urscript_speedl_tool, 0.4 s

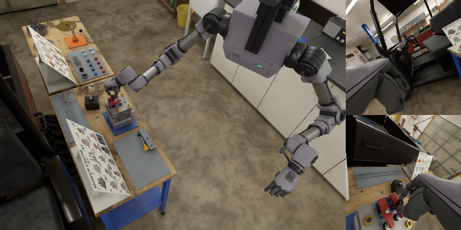R -254 1037 939, 0 100 1, -90 0 44, 1, tips 14 35 123, 21 59 125, 5 45 62, -12 43 55, -28 40 51. L 502 977 381, -30 94 -18, 62 34 71, 0, tips 21 -44 80, 20 -47 125, 5 -44 74, -11 -40 66, -27 -37 60. Base. Camera 1256, 7 78 62, 100 -9 0

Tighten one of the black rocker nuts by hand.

speedl(in_tool([0.000, 0.000, 0.000, 0.00, 0.00, 0.00]), a=5) # right
rq_move(241) # right
set_thumb([-0.006, -0.030, 0.006]) # right
set_index([0.003, 0.030, 0.006]) # right
set_middle([0.000, 0.000, 0.000]) # right
set_ring([0.000, 0.000, 0.000]) # right
set_little([0.000, 0.000, 0.000]) # right
speedl(in_tool([0.000, 0.000, 0.000, 0.00, 0.00, 0.00]), a=5) # left
rq_move(255) # left
set_thumb([0.000, 0.000, 0.000]) # left
set_index([0.000, 0.000, 0.000]) # left
set_middle([0.000, 0.000, 0.000]) # left
set_ring([0.000, 0.000, 0.000]) # left
set_little([0.000, 0.000, 0.000]) # left
set_base([0.000, 0.000, 0.000])
